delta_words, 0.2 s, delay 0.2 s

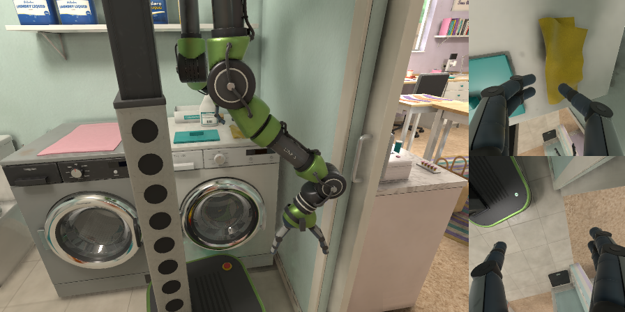R 180 551 564, 8 100 0, 100 -8 -2, 126, tips 0 -75 146, 12 74 147, -12 74 147. L -39 354 1257, 26 96 1, 96 -26 -7, 35, tips 0 27 145, 12 -25 146, -12 -25 147. Base. Camera 1282, -1 41 91, 100 2 0

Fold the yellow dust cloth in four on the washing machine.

R right 0i500500500m500500500 L right 10 up 28 near 3 cw 7 tipleft 9t500500500i500500500 B500500500
